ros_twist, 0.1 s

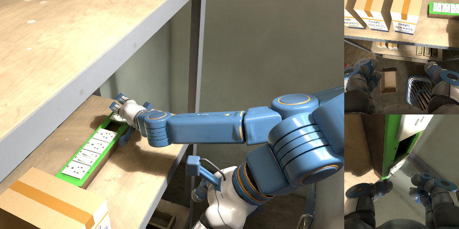R 730 -20 69, 73 -58 -37, 59 27 76, 29, tips 0 -27 108, 15 25 109, -16 25 109. L 398 359 209, 57 10 -82, 17 -98 0, 84, tips 0 54 116, 15 -53 117, -15 -52 117. Camera 317 678 674, 29 -74 -61, -93 -36 0

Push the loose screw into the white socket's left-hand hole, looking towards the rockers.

right_twist: {linear: {x: 0.032, y: 0.023, z: 0.010}, angular: {x: 0.46, y: 0.48, z: 0.07}}
right_gripper: {position: 0.030}
right_thumb: {thumb_x: 0.000, thumb_y: 0.000, thumb_z: 0.000}
right_index: {index_x: 0.000, index_y: 0.000, index_z: 0.000}
right_middle: {middle_x: 0.000, middle_y: 0.000, middle_z: 0.000}
left_twist: {linear: {x: 0.000, y: 0.000, z: 0.000}, angular: {x: 0.00, y: 0.00, z: 0.00}}
left_gripper: {position: 0.084}
left_thumb: {thumb_x: 0.000, thumb_y: 0.000, thumb_z: 0.000}
left_index: {index_x: 0.000, index_y: 0.000, index_z: 0.000}
left_middle: {middle_x: 0.000, middle_y: 0.000, middle_z: 0.000}
